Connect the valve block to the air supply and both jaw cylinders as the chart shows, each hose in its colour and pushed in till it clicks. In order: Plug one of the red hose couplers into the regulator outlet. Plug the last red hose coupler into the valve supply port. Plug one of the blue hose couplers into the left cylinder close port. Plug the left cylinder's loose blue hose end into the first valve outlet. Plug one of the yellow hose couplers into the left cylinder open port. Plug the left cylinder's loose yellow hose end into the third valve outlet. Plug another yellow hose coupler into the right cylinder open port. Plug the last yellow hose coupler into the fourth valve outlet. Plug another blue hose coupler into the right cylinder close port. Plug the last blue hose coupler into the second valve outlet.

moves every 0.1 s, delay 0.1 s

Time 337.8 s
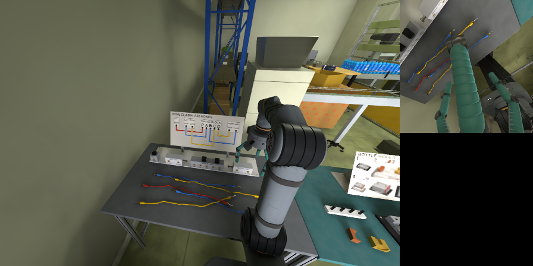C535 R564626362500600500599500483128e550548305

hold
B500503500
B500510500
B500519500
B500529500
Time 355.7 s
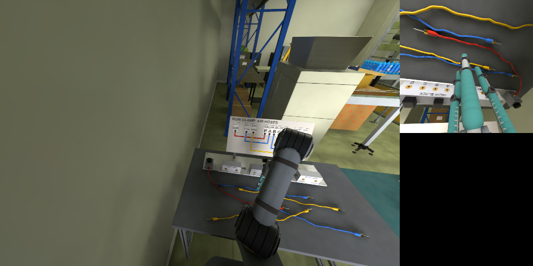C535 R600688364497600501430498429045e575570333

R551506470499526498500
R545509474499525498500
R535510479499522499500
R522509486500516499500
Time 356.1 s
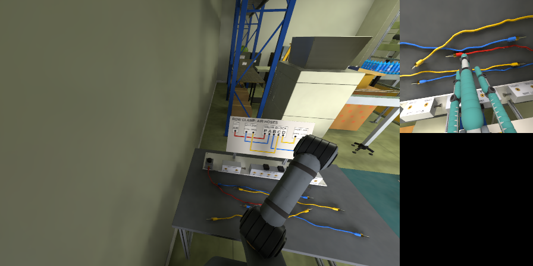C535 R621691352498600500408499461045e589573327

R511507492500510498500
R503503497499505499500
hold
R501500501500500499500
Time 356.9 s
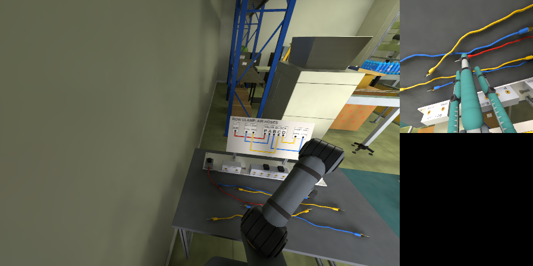C535 R625693349500600500403500474045e594575325

R494514508490496503500
R493518510488495503500
R493522508488496503500
R495524504490497502500
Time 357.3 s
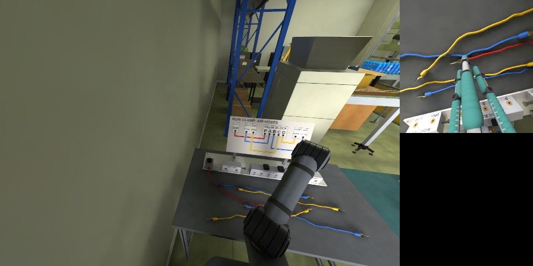C535 R623700353496599484405491469036e596583333

R497523500494498501500
R498520498
R499514498
R500508498
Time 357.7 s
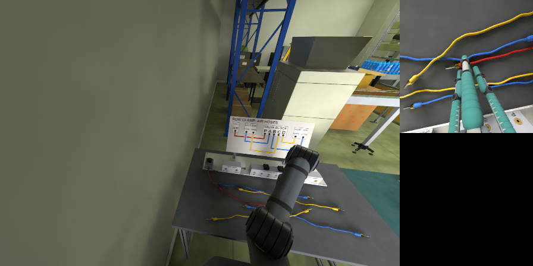C535 R621709352494597476406486468036e597595340

R499505499
R499505499500500501490
R499505499499500501490
R499505499499500501490
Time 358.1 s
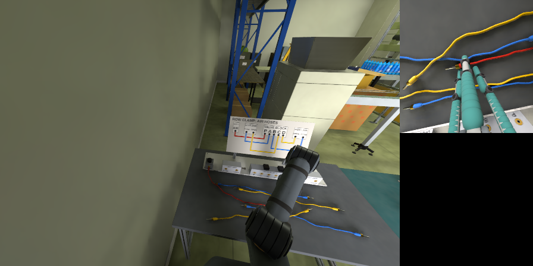C535 R622710353495597477406487468035e598595340

R498504499499500501481
R497504498
hold
hold
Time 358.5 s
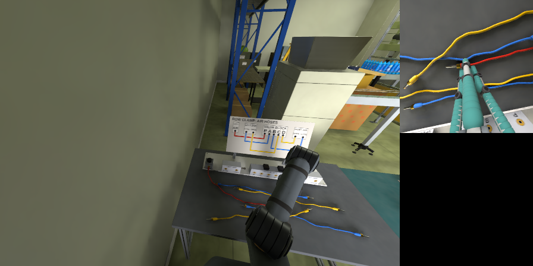C535 R622710353495597477406488468019e598595340

hold
R497503499500500501492
hold
hold
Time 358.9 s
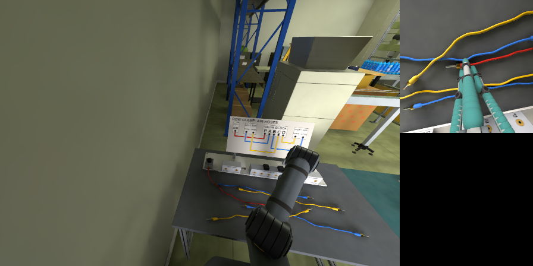C535 R622710353495597477406488468018e598595340

R498500499
R498496499
R499487501500499501500
R498479503500497501500
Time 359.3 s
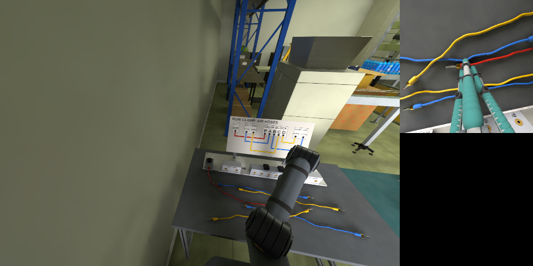C535 R621709352494597477406487468018e598595339

R495477505502489502500
R493478508503480504500
R489482512504473505500
R486486515505469506500
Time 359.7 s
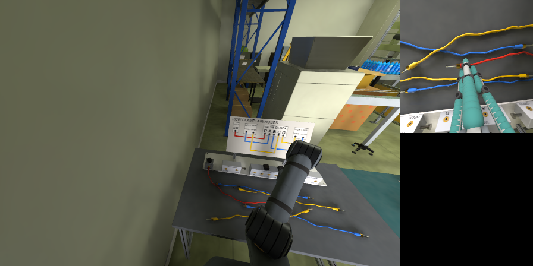C535 R619699355495598480416485448018e595587338

R485490517506467505500
R484494518506467505500
R483498519505467504500
R483500519505467504500
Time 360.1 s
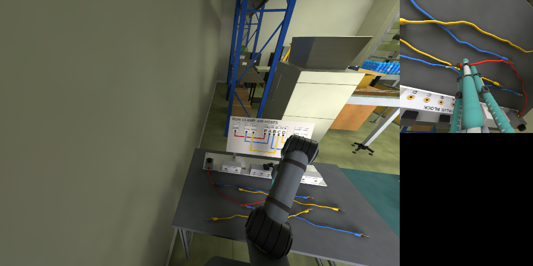C535 R612695363497599486453486413018e589581339

R482501519505467503500
R482501519506467503500
R483500519505466502500
R484500520505466501500
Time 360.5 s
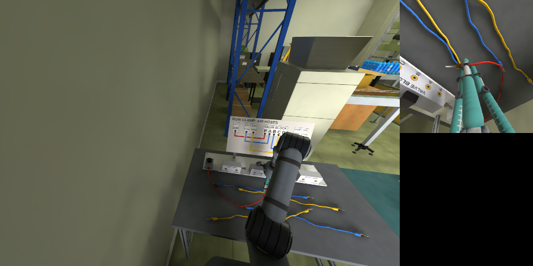C535 R604696371498600492503492400018e584580341

R485501520505468501500
R486503519504470501500
R489506520503479500500
R492508521502488500500
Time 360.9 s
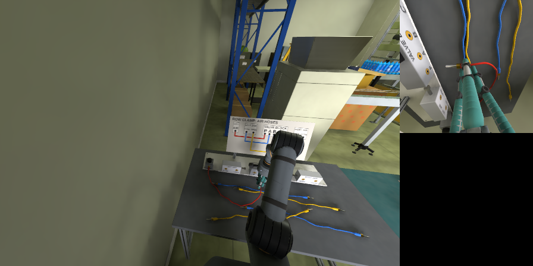C535 R597696380500600498548498412018e579580344

R497509519501494500500
R501510516
R503507514
R502503512
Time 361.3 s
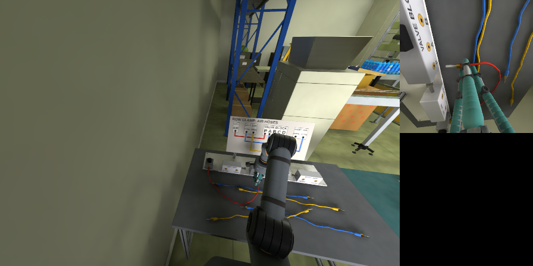C535 R596701388500600499555499416018e578586348

R501500508
R501500505501500500500
hold
hold
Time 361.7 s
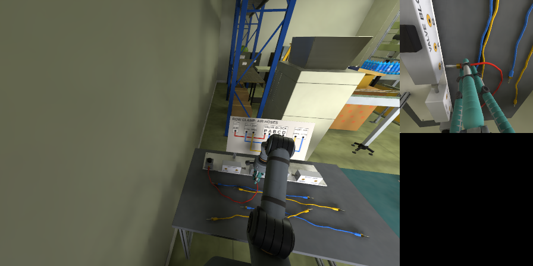C535 R597701391500600500554500416018e579589350

hold
R500499503
R502499507
R502500509
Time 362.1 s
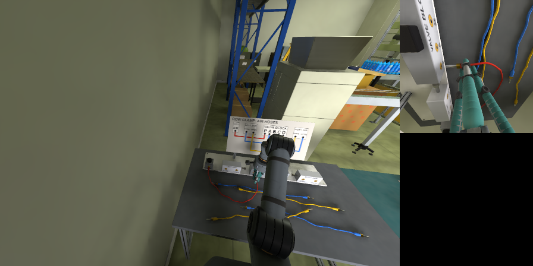C535 R597701392500600500554500416018e579589350

R502500510
R502500511
R503500511
R503500512
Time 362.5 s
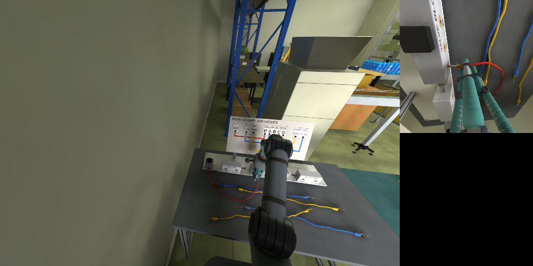C535 R598701396500600499554499416018e579593351

R503500513
R503500515
R503500516
R504499517
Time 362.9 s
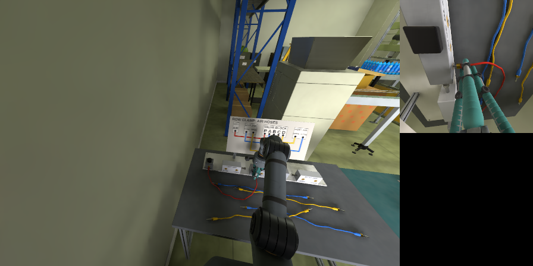C535 R599701400499600498554498416018e580598354

R504499516
hold
R502499510503500499500
R502499507
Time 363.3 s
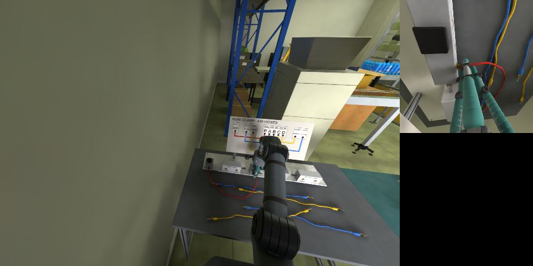C535 R599701403499600497554498416018e581602355

R501499503
R500499500
R500499498
hold
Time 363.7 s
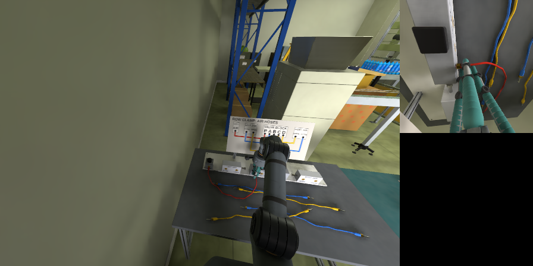C535 R599701402500600500554500416018e580599354

hold
R499499498500500500514
R499499498500500500511
hold
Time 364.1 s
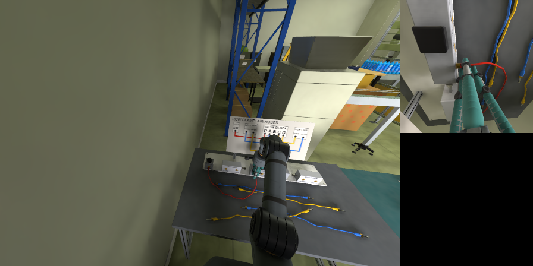C535 R599701401500600500554500416023e580598353

hold
R502498499
R502492498
R500484497499500500515
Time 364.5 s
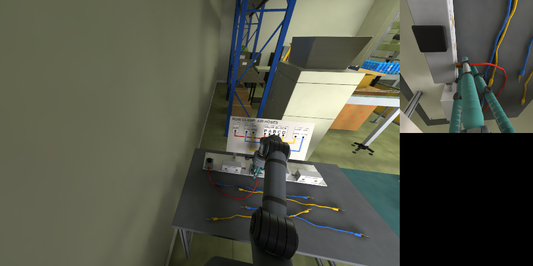C535 R599700401500600500554500416029e580598353

R494470495499498500500
R484463494500495500500
R466472493500487500500
R451487492499478500500
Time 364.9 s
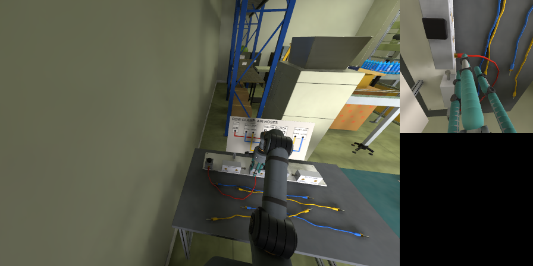C535 R594688400500600501559500419045e577588350

R443497492499472500500
R443501492499470500500
R443502491499469500500
R444503490499469500500
